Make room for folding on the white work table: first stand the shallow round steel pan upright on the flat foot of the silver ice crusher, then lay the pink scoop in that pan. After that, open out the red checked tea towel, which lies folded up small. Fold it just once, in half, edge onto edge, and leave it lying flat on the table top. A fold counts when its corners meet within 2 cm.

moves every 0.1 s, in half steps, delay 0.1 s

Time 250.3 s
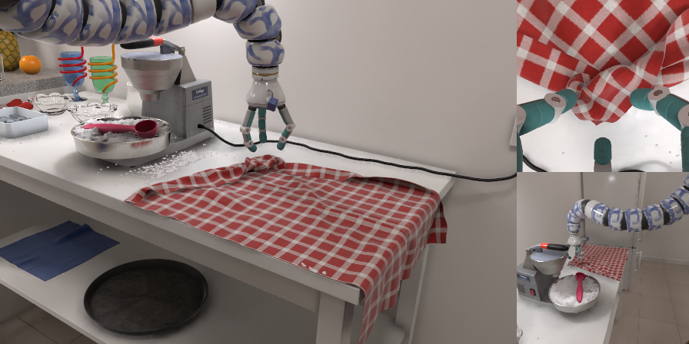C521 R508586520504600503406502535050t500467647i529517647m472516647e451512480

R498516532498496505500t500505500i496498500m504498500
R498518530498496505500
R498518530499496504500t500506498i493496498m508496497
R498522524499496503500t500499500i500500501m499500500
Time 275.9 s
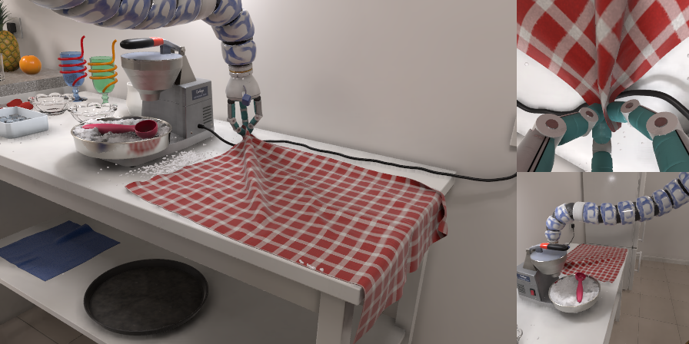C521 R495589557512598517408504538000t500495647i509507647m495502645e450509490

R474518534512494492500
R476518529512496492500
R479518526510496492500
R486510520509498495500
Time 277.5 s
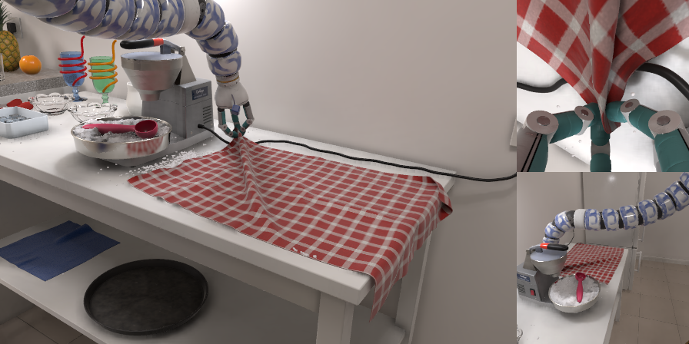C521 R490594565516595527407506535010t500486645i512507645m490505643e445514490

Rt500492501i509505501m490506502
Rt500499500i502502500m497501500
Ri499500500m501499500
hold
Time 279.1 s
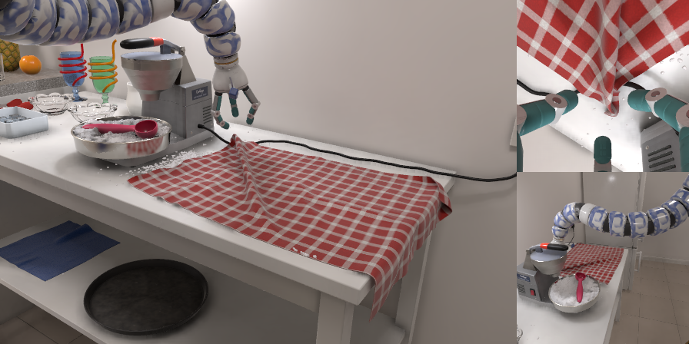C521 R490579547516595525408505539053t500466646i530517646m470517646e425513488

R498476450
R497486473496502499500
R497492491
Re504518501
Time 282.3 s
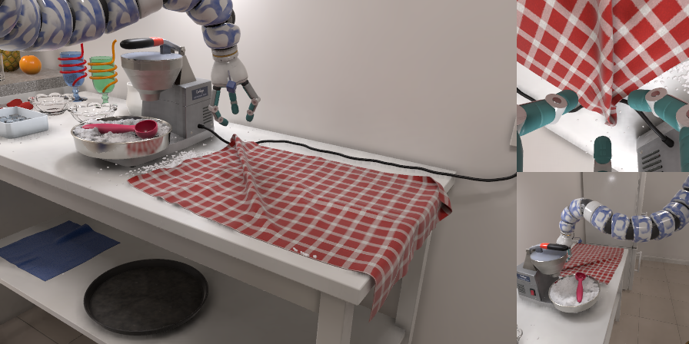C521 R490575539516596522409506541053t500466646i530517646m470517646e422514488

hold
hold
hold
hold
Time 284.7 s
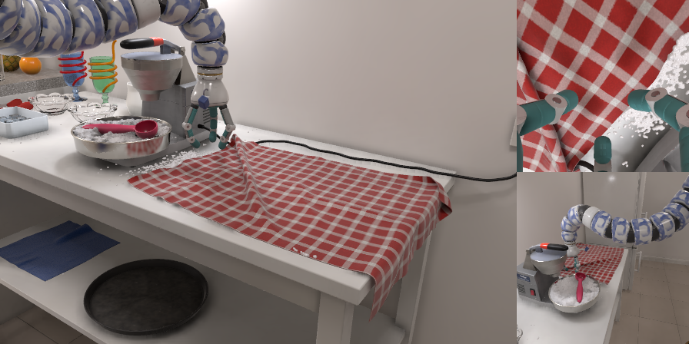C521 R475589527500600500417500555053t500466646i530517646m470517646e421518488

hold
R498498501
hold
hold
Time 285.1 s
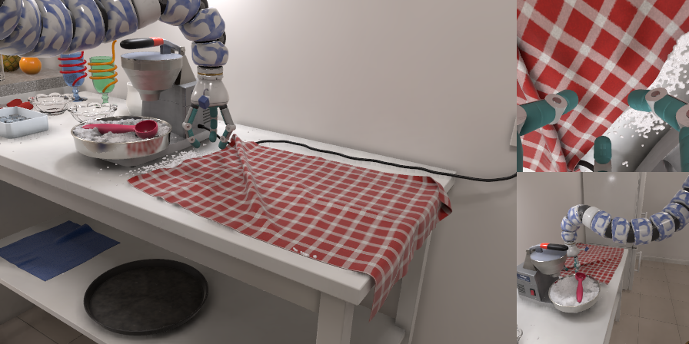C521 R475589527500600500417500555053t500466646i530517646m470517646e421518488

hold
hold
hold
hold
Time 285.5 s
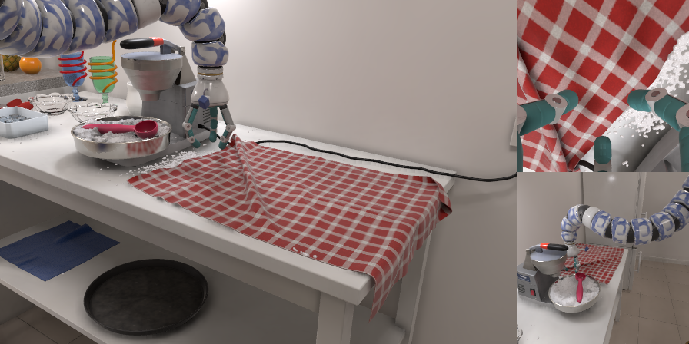C521 R475589527500600500417500555053t500466646i530517646m470517646e422518488

hold
hold
hold
hold
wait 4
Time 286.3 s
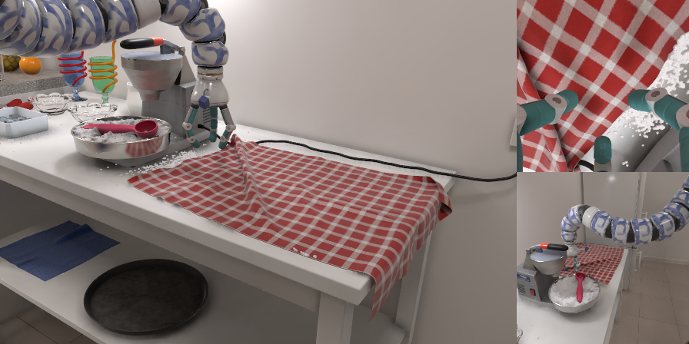C521 R475589527500600500417500555053t500466646i530517646m470517646e421518488

hold
hold
hold
hold
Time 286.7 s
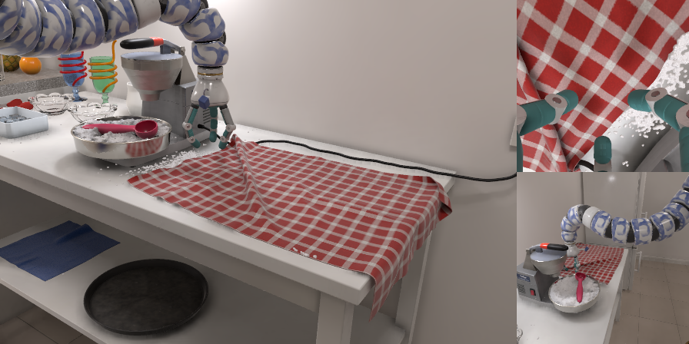C521 R475589527500600500417500555053t500466646i530517646m470517646e421518488

hold
hold
hold
hold
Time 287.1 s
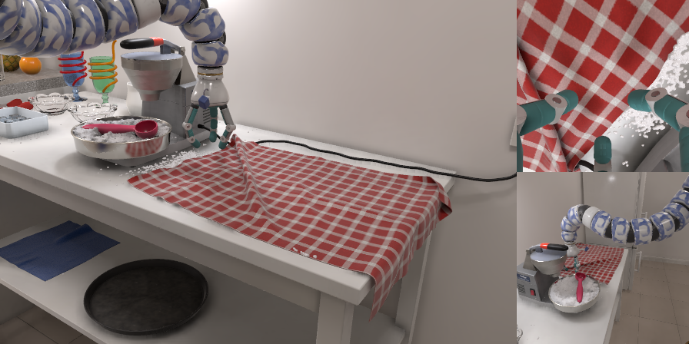C521 R475589527500600500417500555053t500466646i530517646m470517646e422518488

hold
hold
hold
hold
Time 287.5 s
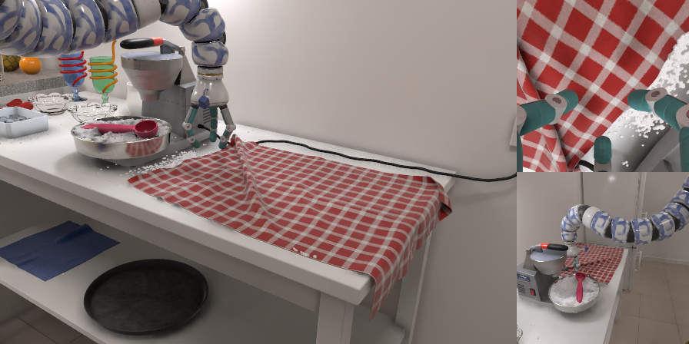C521 R475589527500600500417500555053t500466646i530517646m470517646e422518488

hold
hold
hold
hold
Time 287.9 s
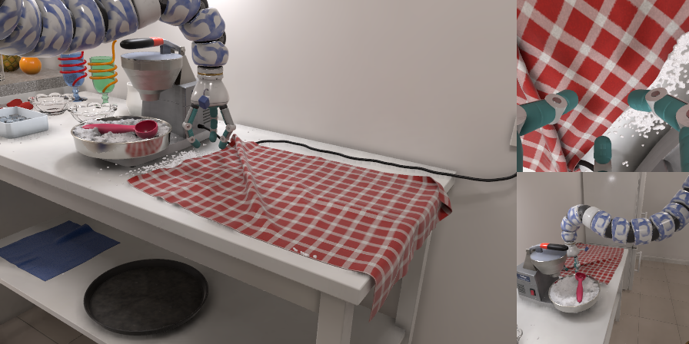C521 R475589527500600500417500555053t500466646i530517646m470517646e421518488

hold
hold
hold
hold
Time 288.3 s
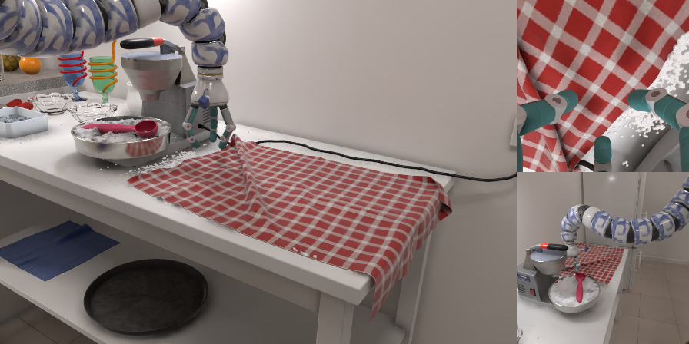C521 R475589527500600500417500555053t500466646i530517646m470517646e421518488

hold
hold
hold
hold
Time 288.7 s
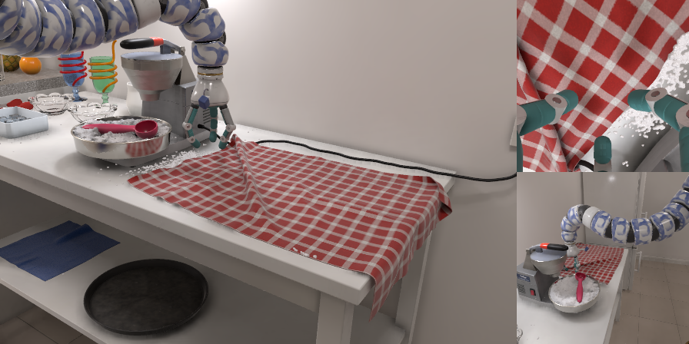C521 R475589527500600500417500555053t500466646i530517646m470517646e421518488

hold
hold
hold
R497502499500494500500
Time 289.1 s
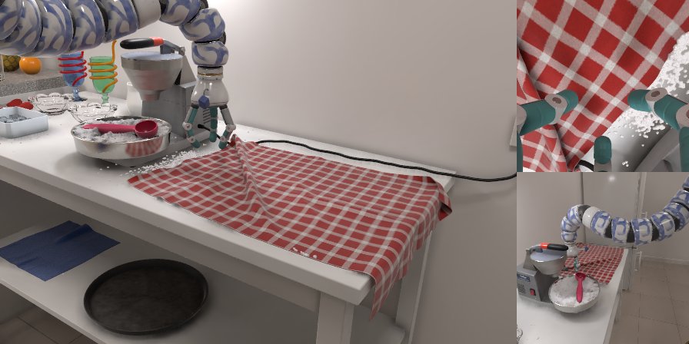C521 R475589527500600500417500555053t500466646i530517646m470517646e421518488

R497506499500486500500
R497510497500480500500
R495512498500478500500
R495512498500476500500
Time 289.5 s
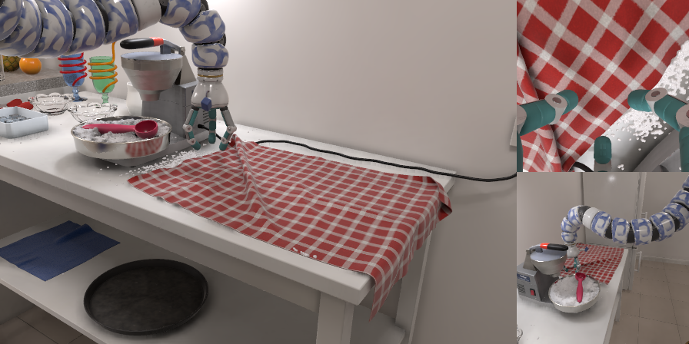C521 R475590527500600500412500548053t500466646i530517646m470517646e422519487

R495514498500476500500
R495514498500476500500
R495514498500476500500
R495516498500478500500
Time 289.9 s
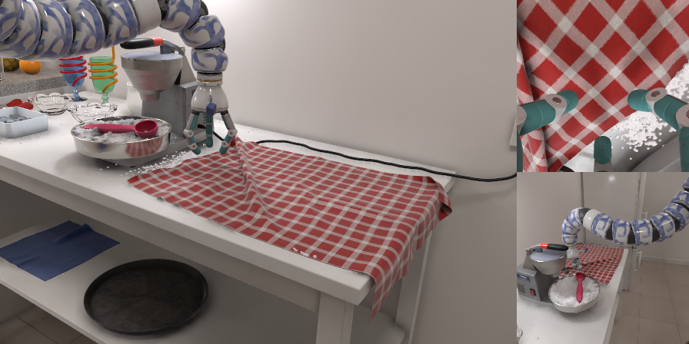C521 R475593527500600500406500535053t500466646i530517646m470517646e422521487

R495518498502482499500
R496524499502488499500
R496526499
R496520499
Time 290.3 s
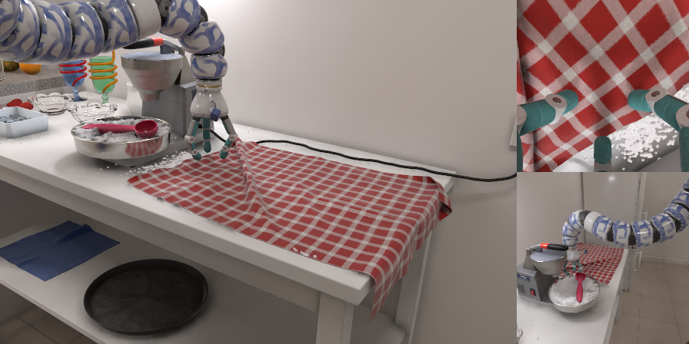C521 R474596527500600501404500527053t500466646i530517646m470517646e422523486

R496512499
hold
hold
hold
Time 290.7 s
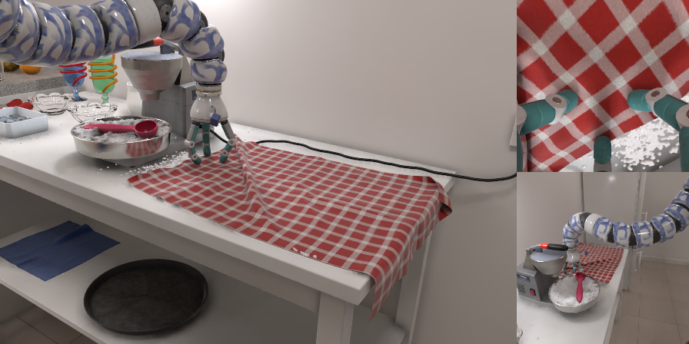C521 R474598527500600501404500527052t500466646i530517646m470517646e422524485

R487498498
R478498497e481492500
R470498498e470496500
R465498497i500500501e468496500
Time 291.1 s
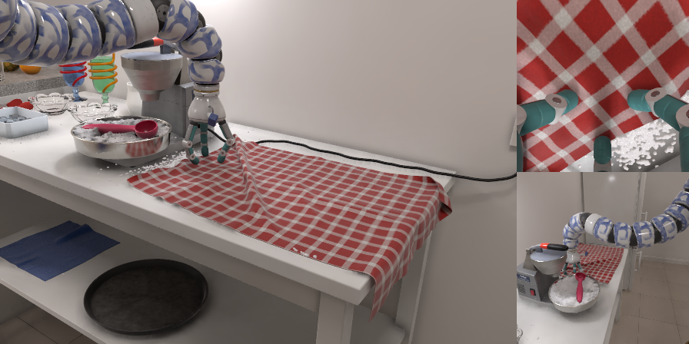C521 R471598526500600501404500527052t500466646i530517646m470517646e419523485

R467500497
R470498498
R478498499
R487498500
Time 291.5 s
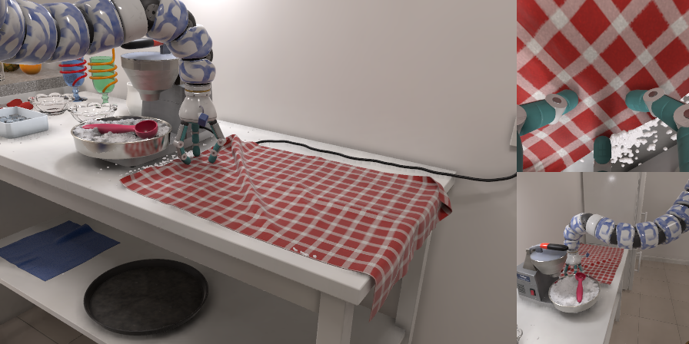C521 R467598526500600501404500527051t500466646i528516646m470517646e414523485

hold
Ri502502500
hold
Rm500501500
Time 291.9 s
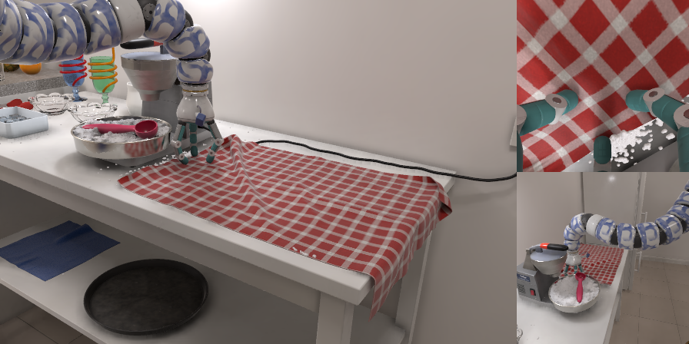C521 R466598526500600501404500527052t500466646i529517646m470517646e414523485

Rm500501501
hold
Ri501501501
hold
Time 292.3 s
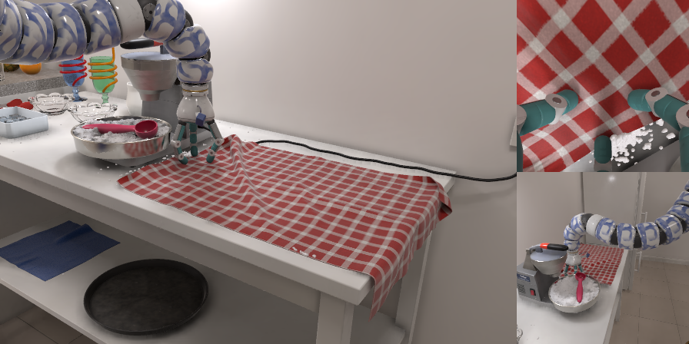C521 R466598526500600501404500527053t500466646i530517647m471517647e414523485

Ri499500500
Rm500501500
hold
hold
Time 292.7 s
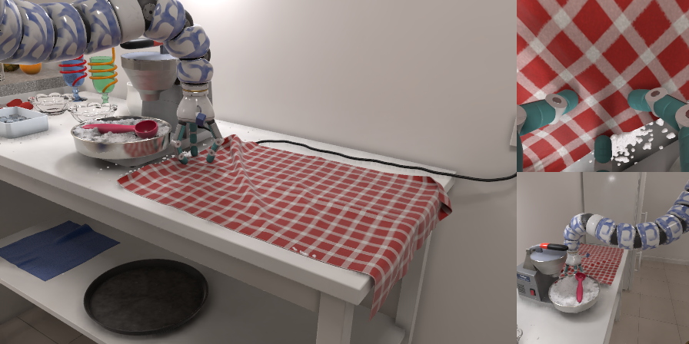C521 R466598526500600501404500527052t500466646i530517647m471517647e414523485

Rm499501500
hold
hold
hold
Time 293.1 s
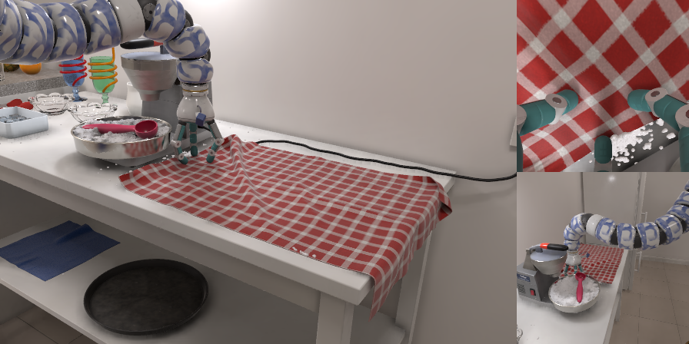C521 R466598526500600501404500527053t500466646i530517647m471517647e414523485

hold
hold
hold
hold
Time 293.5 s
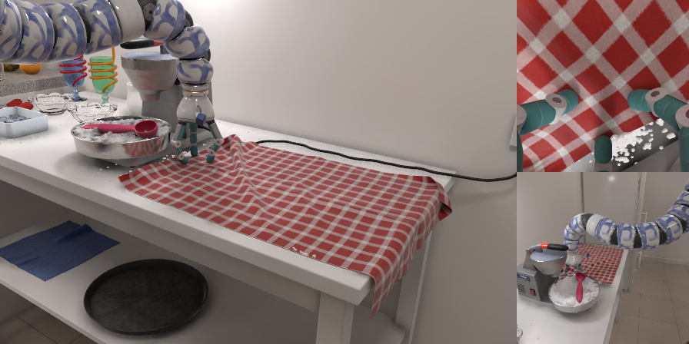C521 R466598526500600501404500527053t500466646i530517647m471517647e414523485

hold
Rm499500500
Ri499499500
hold
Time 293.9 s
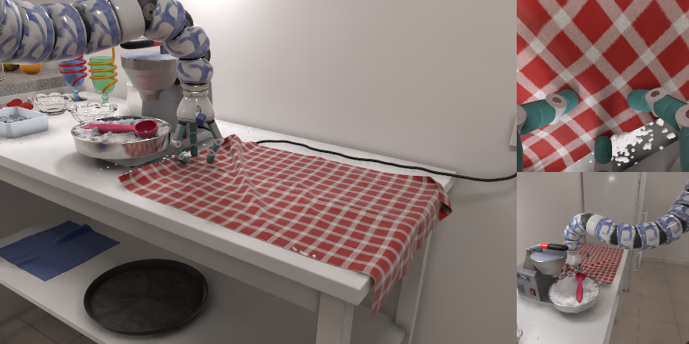C521 R466598526500600501404500527053t500466646i529517647m470517647e414523485

hold
hold
hold
hold
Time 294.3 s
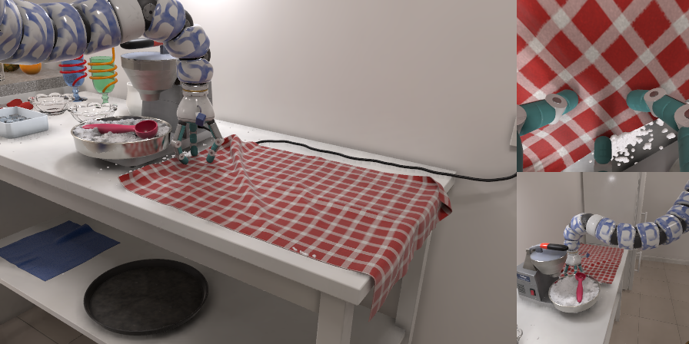C521 R466598526500600501404500527052t500466646i529517646m470517647e414523485

Ri501500500
hold
hold
hold
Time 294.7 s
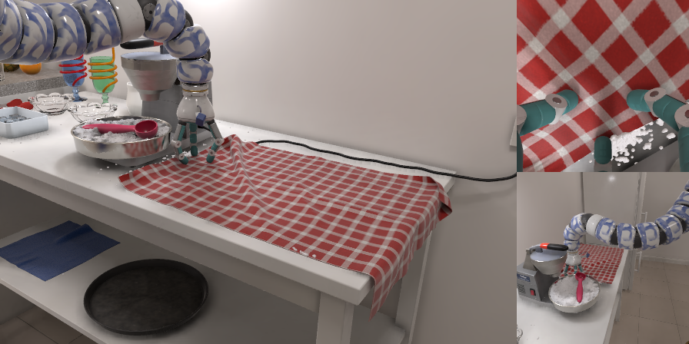C521 R466598526500600501404500527052t500466646i529517646m470517647e414523485

Ri500501501m500499500
hold
hold
Ri501501500
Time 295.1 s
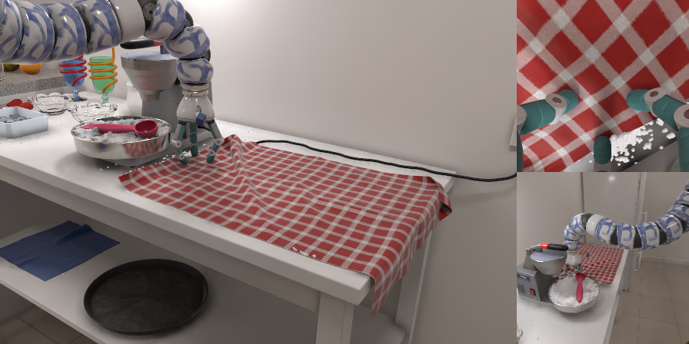C521 R466598526500600501404500527052t500466646i529517647m470517647e414523485

hold
hold
hold
Rm501501500
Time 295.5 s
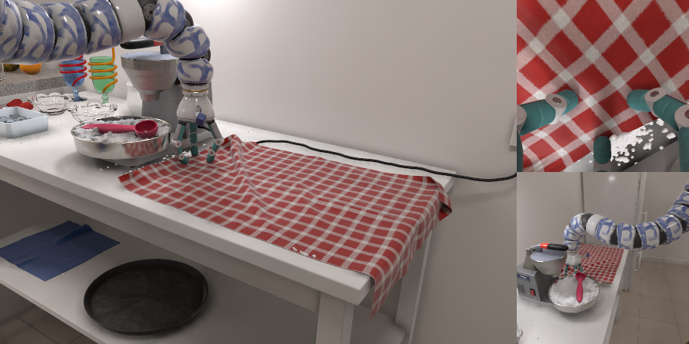C521 R466598526500600501404500527052t500466646i529517647m470517647e414523485

hold
hold
Rt500502500i498499500m502499500
Rt500505500i496498500m504497500
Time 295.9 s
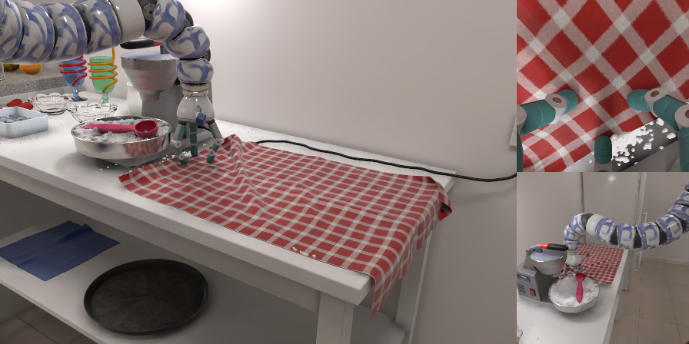C521 R466598526500600501404500527050t500467646i529517647m472517647e414523485

hold
Rt500505500i496498500m504497500
Rt500505500i496498500m504498500
Ri496497500m504498500
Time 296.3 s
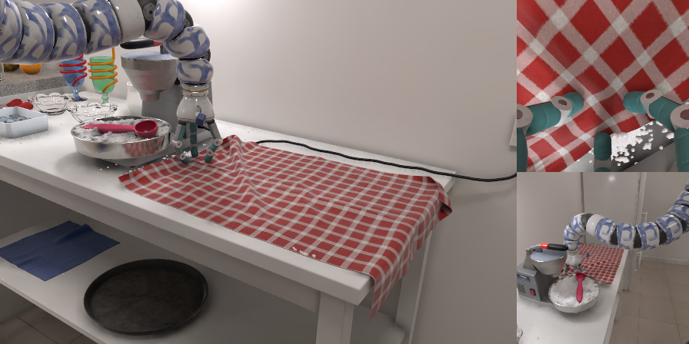C521 R466598526500600501404500527040t500473646i525514647m476514647e414523485

Rt500505500i496497500m504498500
Rt500505500i496498500m504498500
Rt500505500i495498500m504498500
Rt500505500i495498500m504498500
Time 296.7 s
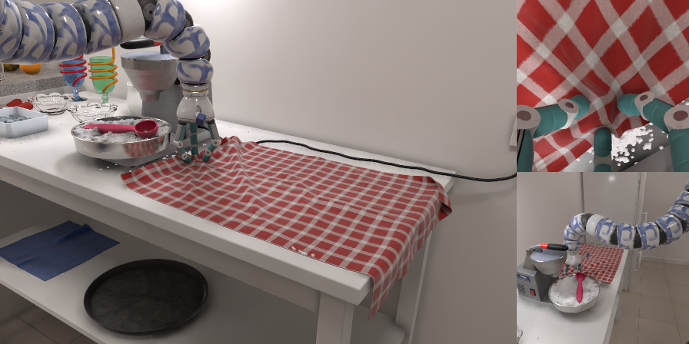C521 R466598526500600501404500527029t500479646i520512647m480511647e414523485

Rt500505500i496498500m504498500
Rt500505500i496497500m504498500
Rt500505500i496497500m504498500
Rt500505500i495497500m504498500
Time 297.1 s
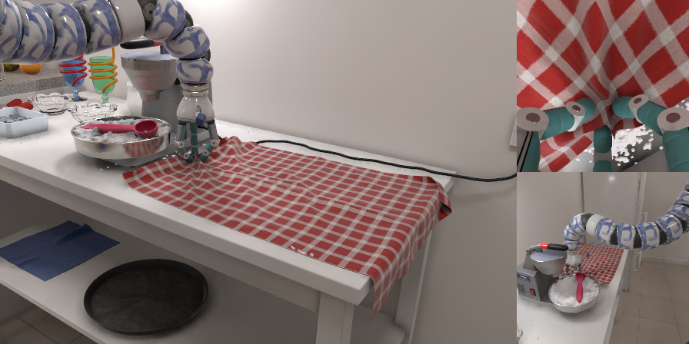C521 R466598526500600501404500527017t500486647i515508647m485509647e414523485

Rt500505500i495498500m505497500
Rt500505500i495498500m505497500
Rt500505500i495497500m505497500
Rt500506500i495497500m505497500
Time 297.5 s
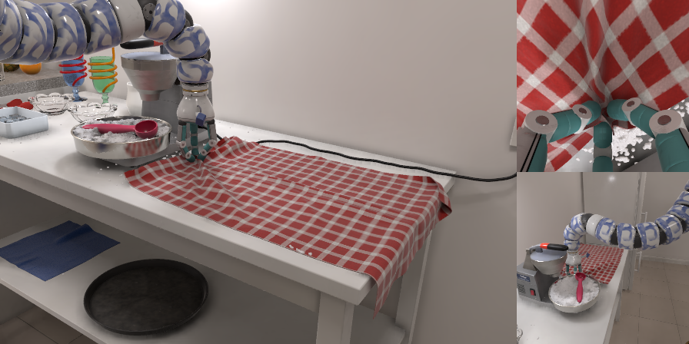C521 R466598526500600501404500527008t500490647i511506647m489506647e414523485

Rt500506499i495497499m506497499
Ri493496499m507496499
Rt500511494i487492492m513492492
Rt500524485i472484478m528484478
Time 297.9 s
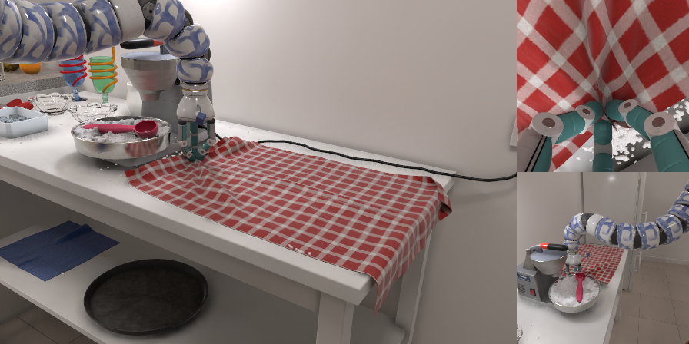C521 R466597526500600501404500527005t500491648i509505648m490506649e414523486

Rt500534475i462478462m539478462
Rt500535473i461477459m539477459
Ri461477460m539477460
Rt500534474
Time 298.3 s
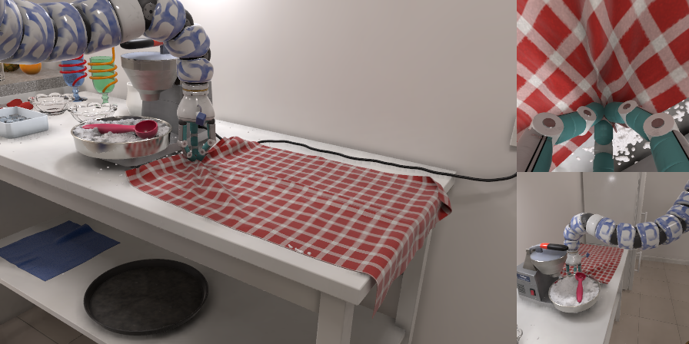C521 R467598526500600501404500527002t500493647i507506647m492506647e414523485

hold
hold
hold
R497490499e500490500
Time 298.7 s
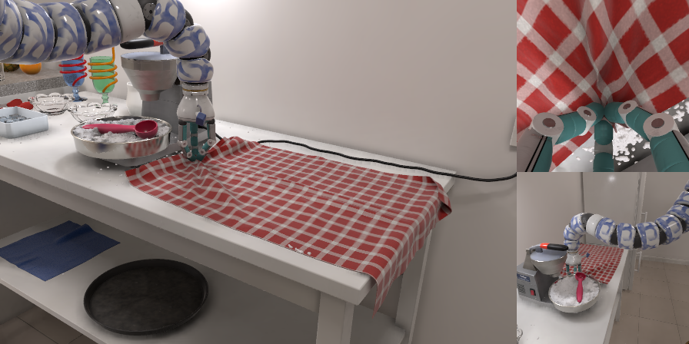C521 R467598526500600501404500527002t500493647i507506647m492506647e414523485

R497474499e500474500
R498452501e501458502
R496440501e501448502
R496438501e501444502
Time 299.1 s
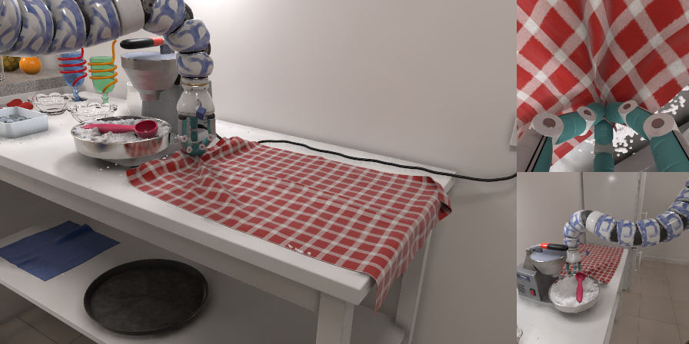C521 R467590526500600501404500527002t500493647i507506647m492506647e414517486

R496442499e501444502
R497448499e503450501
R497452499e503454501
R497464499e504462499
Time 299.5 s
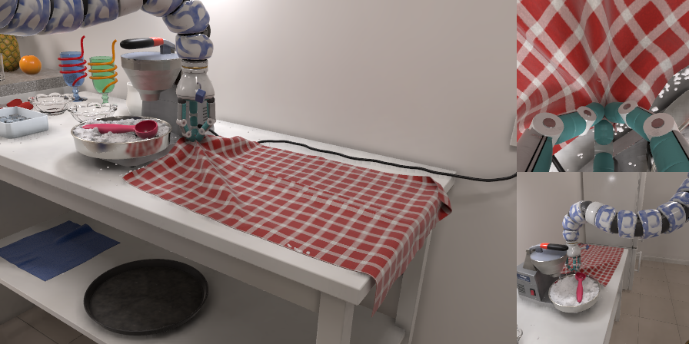C521 R467582526500600501404500527002t500493647i507506647m492506647e413509486

Re505476496
hold
hold
hold
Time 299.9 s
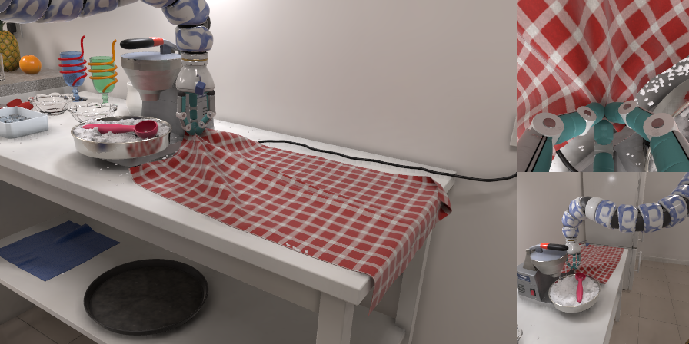C521 R466581526500600501404500527002t500493647i507506647m492506647e414506485

hold
hold
hold
hold
